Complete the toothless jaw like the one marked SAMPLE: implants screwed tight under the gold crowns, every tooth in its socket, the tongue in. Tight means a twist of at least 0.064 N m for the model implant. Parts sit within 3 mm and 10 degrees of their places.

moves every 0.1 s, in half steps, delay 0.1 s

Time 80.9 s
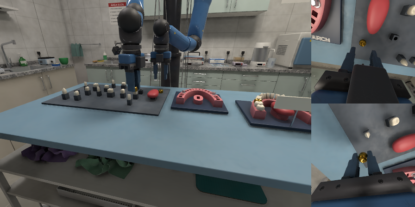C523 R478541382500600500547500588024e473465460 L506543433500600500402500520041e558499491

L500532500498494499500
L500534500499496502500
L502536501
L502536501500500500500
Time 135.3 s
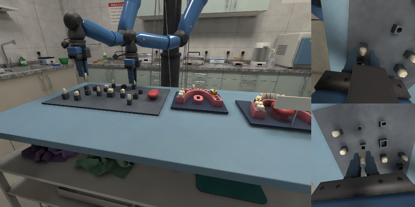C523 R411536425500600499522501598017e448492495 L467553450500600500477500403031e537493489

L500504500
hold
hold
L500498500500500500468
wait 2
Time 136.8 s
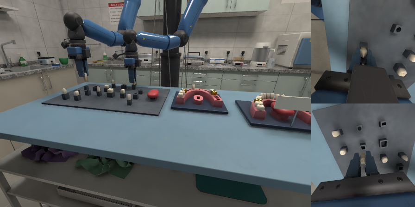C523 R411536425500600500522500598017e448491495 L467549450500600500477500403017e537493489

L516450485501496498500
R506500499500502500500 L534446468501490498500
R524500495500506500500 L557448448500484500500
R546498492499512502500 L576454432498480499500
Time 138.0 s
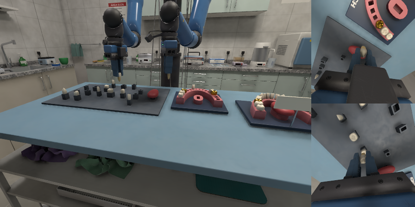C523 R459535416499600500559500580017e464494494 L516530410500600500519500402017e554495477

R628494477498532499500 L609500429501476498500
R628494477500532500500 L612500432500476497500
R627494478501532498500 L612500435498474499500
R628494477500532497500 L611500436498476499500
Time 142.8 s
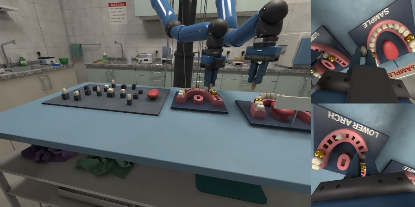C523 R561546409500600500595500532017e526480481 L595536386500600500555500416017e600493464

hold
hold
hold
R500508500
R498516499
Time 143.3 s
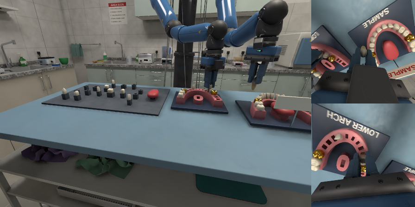C523 R561547409500600500595500532017e526480481 L595536386500600500555500416017e600493464

R498516499
R500516500498498499515
R500512500498498499510
R500508500500500500500
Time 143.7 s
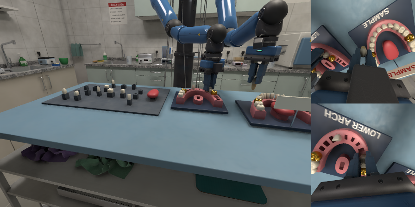C523 R561551409500600500594500533020e526480480 L595536386500600500555500416017e600493464

hold
hold
hold
hold
R500490500
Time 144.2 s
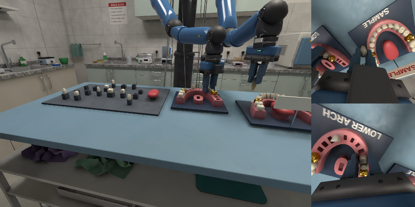C523 R561552409500600500594500533027e526480480 L595536386500600500555500416017e600493464

R499480502
R500468503
R502462501
R500466500
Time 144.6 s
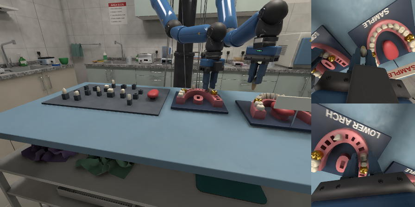C523 R561546409500600500594500533027e526481481 L595536386500600500555500416017e600492464

R494474501500500500506 L496500502
R479484501500494500500 L480500510
R455494503500488500500 L460498523
R423500502500482500500 L432498536
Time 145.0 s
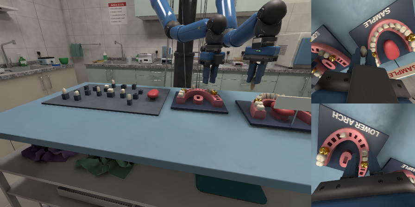C523 R558541409500600500593500536033e523483483 L593536387500600500555500416017e598494466

R399500504502476501500 L410500549
R382500506500472500500 L395500559
R374500507500470500500 L388500561
R374500507500470503500 L388500561
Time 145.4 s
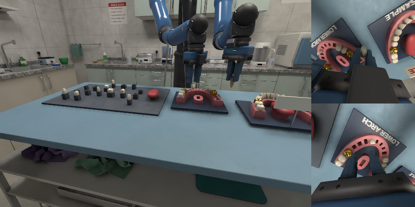C523 R534541410501600500585500553033e511491488 L572536399500600499555499416017e591498475

R375500506500470503500 L391500558
R375500503500470500500 L399500554
R375500503500470500500 L410500549
R375500506499470502500 L434500538
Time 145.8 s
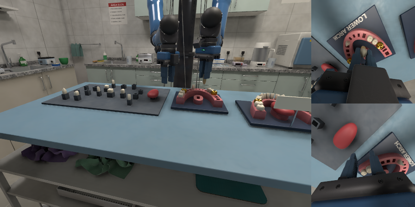C523 R506541412501600500570500571033e499494491 L549536411500600500555499416017e584499480

R372498506500468503500 L457500523
R374498504502468501500 L479500511
R375500503500470500500
R375500503499470502500
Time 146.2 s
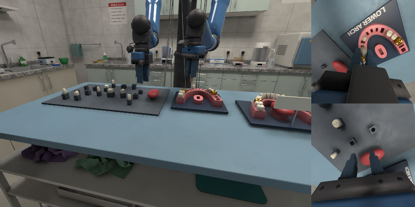C523 R481541413500600500553500585033e491494491 L540536416500600500555500416017e582499481

R376498504499470502500
R385498506500472503500
R399498504500474503500
R425500503500480500500
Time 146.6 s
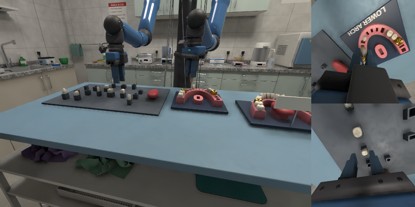C523 R451541414500600500531500595033e478489488 L540536416500600500555500416017e582499481

R452498504500488500500
R479498501
hold
hold
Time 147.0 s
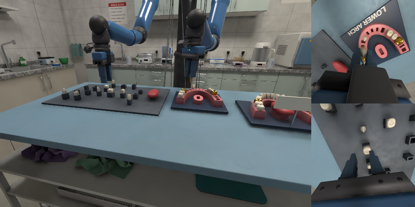C523 R442541415500600500523500597033e474488487 L540536416500600500555500416017e582499481

hold
R500500500
hold
hold
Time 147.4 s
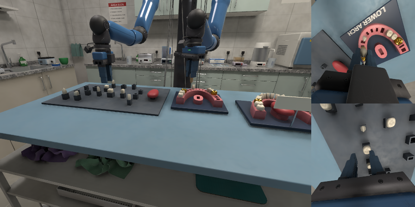C523 R442541415500600500523500597033e474488487 L541536416500600500555500416017e582499481

L498498499
hold
L500500500
hold
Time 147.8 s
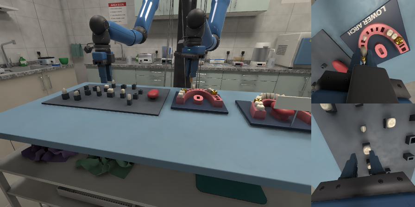C523 R442541415500600500523500597033e474488487 L540536416500600500555500416017e581499481

hold
L500512503
L502526504
L502536501
L502540501
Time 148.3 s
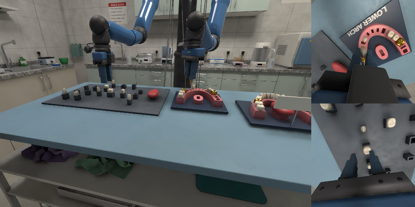C523 R442541415500600500523500597033e474488487 L540540416500600500555500416017e582499482

L502530501
L500516500
L500506500
hold
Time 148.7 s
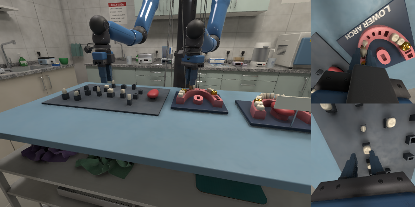C523 R442541415500600500523500597033e474488487 L541546416500600500555500416017e583500483

hold
hold
L499508502
L499516502
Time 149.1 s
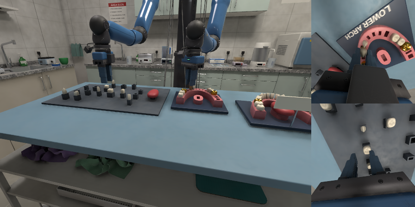C523 R442541415500600500523500597033e474488487 L540547416500600500555500416017e583500483

L500520500
L500520500500500500515
L502514501500500500509
L500508500
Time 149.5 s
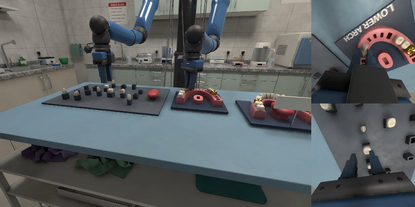C523 R442541415500600500523500597033e474488487 L540551416500600500555500416017e583500484

hold
hold
hold
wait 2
L500490500
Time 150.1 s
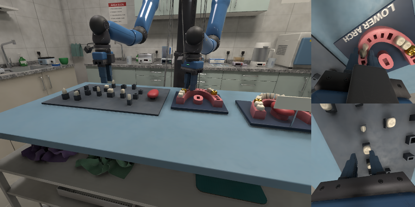C523 R442541415500600500523500597033e474488487 L540551416500600500555500416026e583500484

L502480501
L500470500
L500464500
L500466500
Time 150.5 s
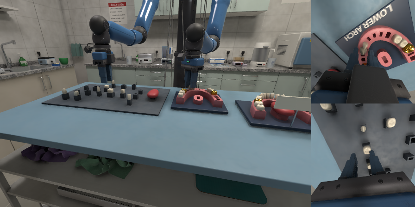C523 R442541415500600500523500597033e474488487 L540546416500600500555500416026e583500483

L496474502501502498507
L479484504501510498500
L456494505500522500500
L430500507500536500500
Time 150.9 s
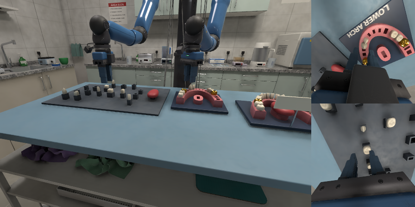C523 R442541415500600500523500597033e474488487 L537541417501600500550500413033e580498481

L404500510500548500500
L389498511502556501500
L385500513500558503500
L389500514499556502500
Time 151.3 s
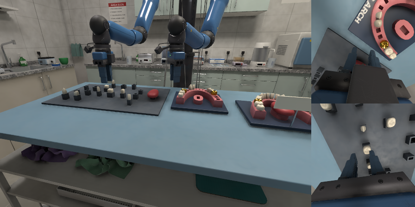C523 R442541415500600500523500597033e474488487 L515542419501600501513501401033e567491477

L403498512500550500500
L428496508502536501500
L454498505500524503500
L479500501499512502500
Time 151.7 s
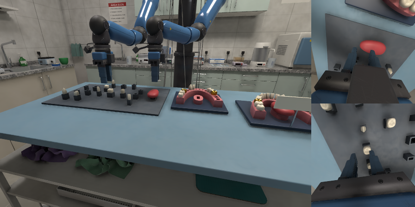C523 R442541415500600500523500597033e474488487 L496541421501600501480501402033e556483473

hold
hold
hold
hold
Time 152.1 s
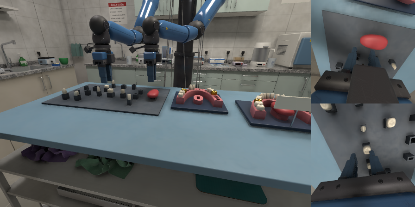C523 R442541415500600500523500597033e474488487 L495542421501600500477500403033e555483473

hold
B502496500
B507486500
L497500500 B513472500
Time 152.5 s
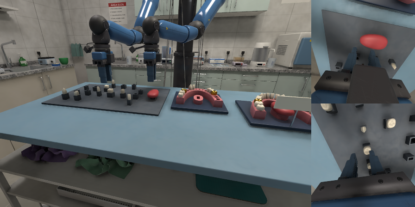C523 R440541414499600500523500597033e472488487 L493541421500600500477500403033e552483473

B519460500
B522453501
B523452501
B521456500
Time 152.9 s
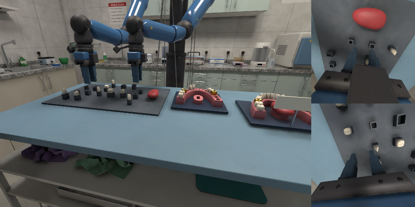C523 R417542409500600500523500597033e451488482 L470542416501600500477501403033e531483468

B517465500
B511478501
hold
hold
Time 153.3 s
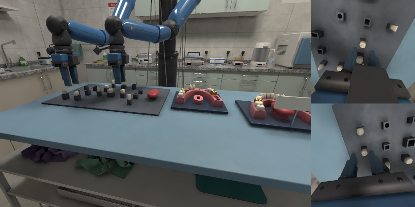C523 R405542406501600500523500597033e439488479 L458542413501600501477501403033e520483466

hold
hold
hold
hold
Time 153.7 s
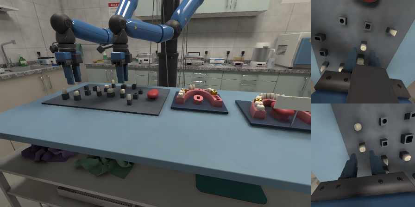C523 R408541407500600500523500597033e440488479 L461541414500600500477500403033e520483466

hold
hold
hold
hold
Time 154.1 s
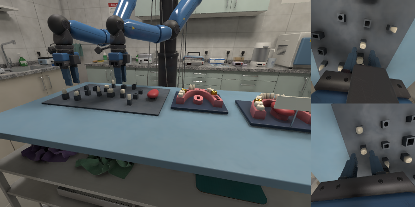C523 R406542406500600500523500597033e439488480 L459542414501600500477501403033e520483466

R499510502 L500510500
R496524502 L496522499499500502500
R494534501 L496532499
R497540500 L497540500
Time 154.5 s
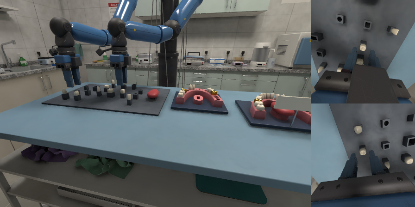C523 R407545407500600500523500597033e439488480 L460545413500600500477500403033e520483466

R500536500 L500536500
R503530500 L502530501
R503520500 L502520501
R502510501 L500510500
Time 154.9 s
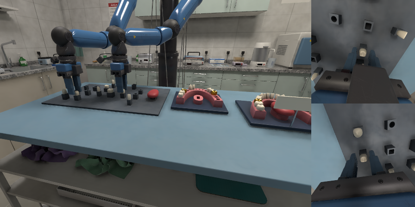C523 R407553407500600500523500597033e439488479 L460553414500600500477500403033e519482465

R500504500 L500504500
hold
L500500500
R500498500500500500467 L500500500500500500467
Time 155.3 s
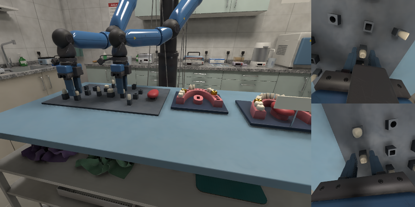C523 R407554407500600500523500597033e439488479 L459554413500600500477500403033e519482465

hold
hold
hold
hold
hold
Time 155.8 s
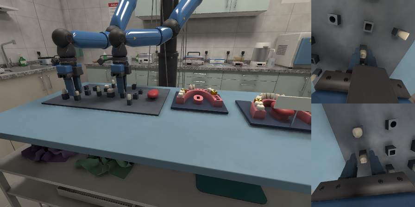C523 R407554407500600500523500597033e439488479 L459554413500600500477500403018e519482465

hold
hold
hold
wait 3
R500490500 L500488500
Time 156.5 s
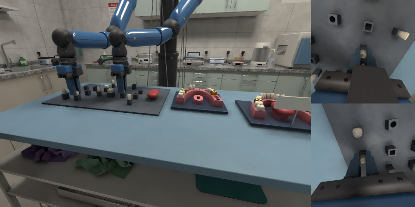C523 R407554407500600500523500597018e439488479 L459554413500600500477500403017e519482465

R500478500 L500476500
R502464501 L502464501
R503454502 L506454499
R522450501500496500500 L522450494501494498500
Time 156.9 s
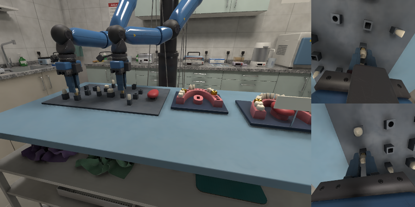C523 R407548407500600500523500597018e439488480 L460548413500600500477500403017e521483466

R546450502500490500500 L542450487501488498500
R575458504500484500500 L570460480500480500500
R598468507500478500500 L597470475500472500500
R615484507503474500500 L615484472501468498500
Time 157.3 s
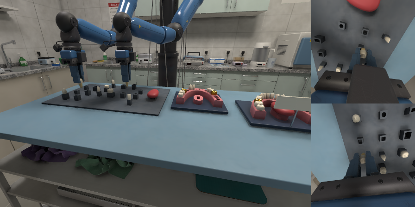C523 R419538407500600499513501599018e447492483 L471538410500600500489500401017e529489467

R622496508503474500500 L622496472501466498500
R625500507501474498500 L622500472501466498500
R624500506498472499500 L622500475501464498500
R622500508500472500500 L623500478500464500500
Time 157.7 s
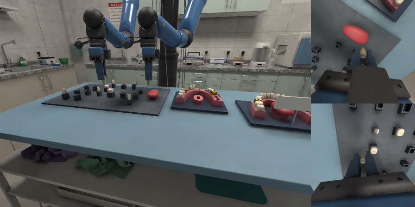C523 R446536408499600500493500600018e458496486 L498536403499600500515500401017e543495468

R622500508501472498500 L623502480498464499500
R624500509501472498500 L625502482500466497500
R622500508501474498500 L625500484501466498500
R624500506498474499500 L625500487501464498500
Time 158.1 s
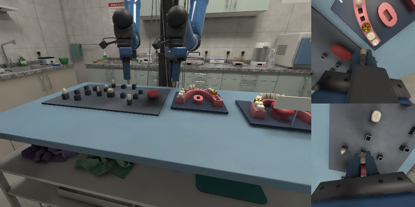C523 R470537410499600500474500597018e465496487 L522536399500600500538500408017e552499470

R624500506498472499500 L624500489500466497500
R624500506501472498500 L624500492498466499500
R622498508501472498500 L622500492500466500500
R622500508498472499500 L612500495501468498500
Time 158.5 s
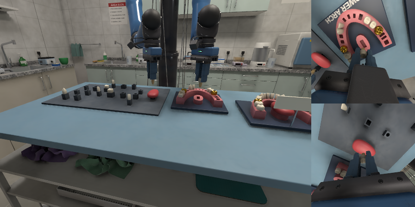C523 R498537411499600500454500589018e476494486 L550536396500600500562500421017e562501472

R622500508498474499500 L601500496500472497500
R612498508501476498500 L574500498498478499500
R599498505501478498500 L547498501500486500500
R573498503498484499500 L523498500501494498500
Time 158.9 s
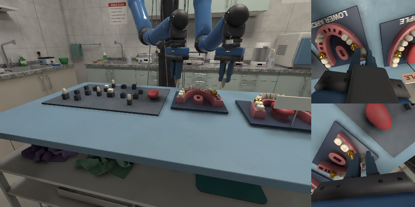C523 R528537413499600500435499576018e491487481 L573537395499600500578500438017e570501472

R545498504498490499500
R519500502
hold
R500498500
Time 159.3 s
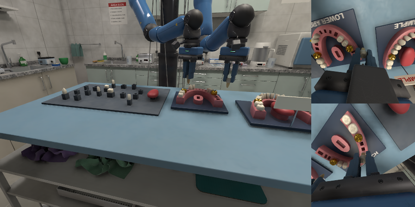C523 R537537413500600500430500572018e494485481 L575536395500600501579500439017e570500472

hold
hold
R500500500
R498500499
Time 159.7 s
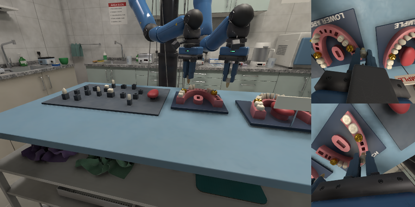C523 R537537413500600500430500572018e494485480 L575536395500600500579500439017e570500472

hold
R498500499
hold
hold
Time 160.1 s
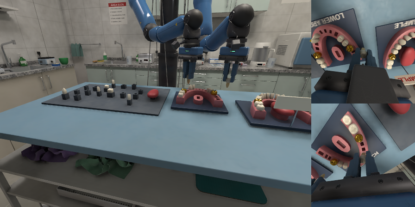C523 R537537413500600500431500572018e494485480 L575536395500600500579500439017e570500472

hold
R502512501500498500500
R500526503
R500536503500498500500
R500538503
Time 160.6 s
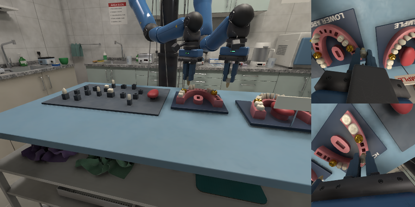C523 R537540413500600500430500571018e494485480 L575536395500600500579500439017e570500472

R500528500
R500516500
R500506500
hold
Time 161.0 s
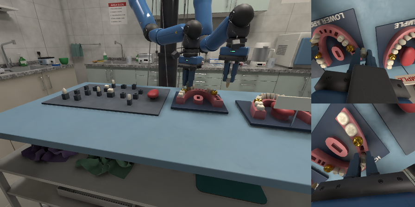C523 R537546413500600500429500571018e494485481 L575536395500600500579500439017e570500472

hold
hold
hold
R500506500
R500514500
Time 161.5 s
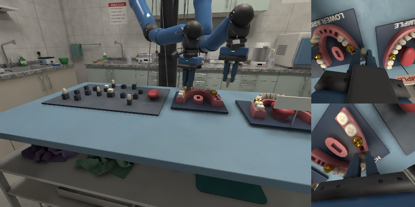C523 R537547413500600500429500571018e494485481 L575536395500600500579500439017e570500472

R500518500
R500516500500502500514
R499512502500502500509
R500506500
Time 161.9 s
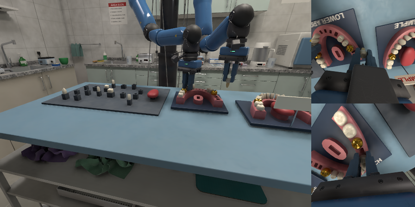C523 R537551413500600500430500572026e494485480 L575536395500600500579500439017e570500472

R500502500
hold
R499500502
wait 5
R500492500
